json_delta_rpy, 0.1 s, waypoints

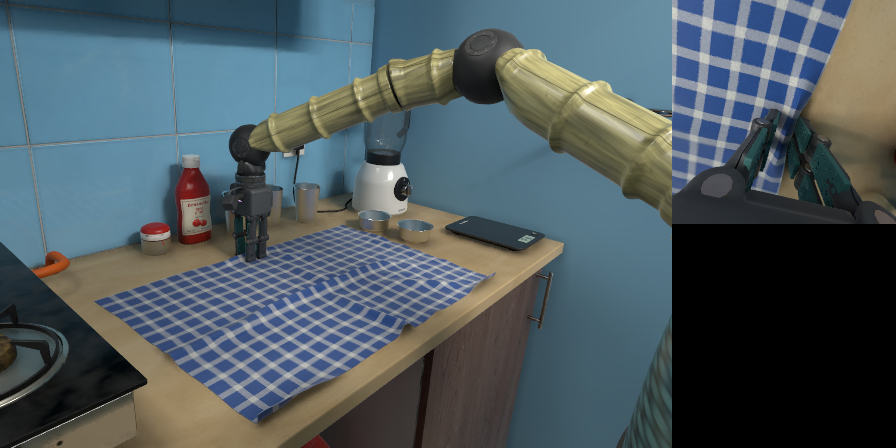R 957 -213 840, 0 0 -100, 100 -1 0, 23. Camera 177 389 1233, 63 -71 -32, -74 -67 5

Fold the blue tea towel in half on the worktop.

{"arm": {"position": {"x": 6.6, "y": 0.0, "z": -3.4}, "rotation": {"roll": -0.3, "pitch": 0.3, "yaw": -0.1}, "grip": 0.12}}
